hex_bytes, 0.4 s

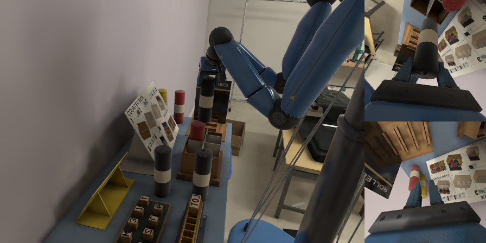R 119 341 1168, -37 92 12, -32 0 -95, 22. L 122 286 965, -5 85 53, -100 0 -9, 58. Camera 626, 3 44 90, 100 -6 0

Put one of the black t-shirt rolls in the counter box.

800800800800800800C2F96D8EA83A8447F685B826
